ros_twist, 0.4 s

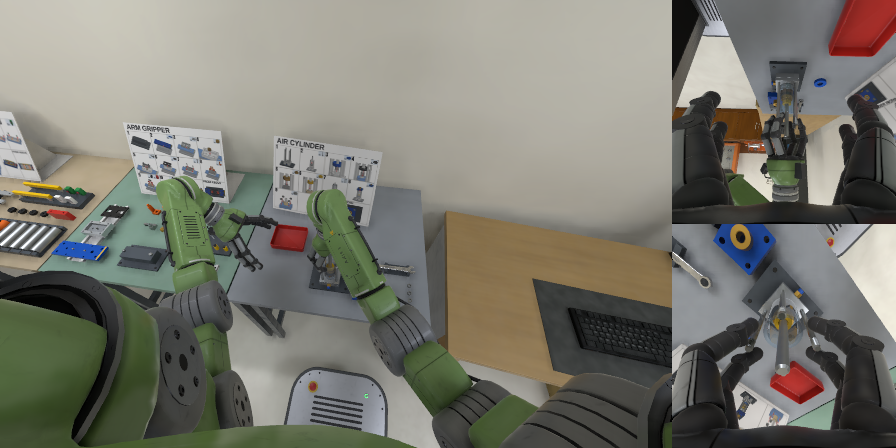R 458 83 148, 0 0 -100, -71 70 0, 50, tips 18 -33 146, 18 33 147, -18 33 146, -18 -33 146. L 449 281 201, 0 -65 -76, 100 0 0, 126, tips 18 74 147, 18 -74 147, -18 -74 147, -18 74 147. Base. Camera 106 13 829, 58 8 -81, 14 -99 0

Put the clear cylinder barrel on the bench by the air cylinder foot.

right_twist: {linear: {x: 0.000, y: 0.000, z: -0.048}, angular: {x: 0.00, y: 0.00, z: 0.00}}
right_gripper: {position: 0.050}
right_thumb: {thumb_x: 0.000, thumb_y: 0.000, thumb_z: 0.000}
right_index: {index_x: 0.000, index_y: 0.000, index_z: 0.000}
right_middle: {middle_x: 0.000, middle_y: 0.000, middle_z: 0.000}
right_ring: {ring_x: 0.000, ring_y: 0.000, ring_z: 0.000}
left_twist: {linear: {x: 0.000, y: 0.000, z: 0.000}, angular: {x: 0.00, y: 0.00, z: 0.00}}
left_gripper: {position: 0.126}
left_thumb: {thumb_x: 0.000, thumb_y: 0.000, thumb_z: 0.000}
left_index: {index_x: 0.000, index_y: 0.000, index_z: 0.000}
left_middle: {middle_x: 0.000, middle_y: 0.000, middle_z: 0.000}
left_ring: {ring_x: 0.000, ring_y: 0.000, ring_z: 0.000}
cmd_vel: {linear: {x: 0.000, y: 0.000}, angular: {z: 0.000}}
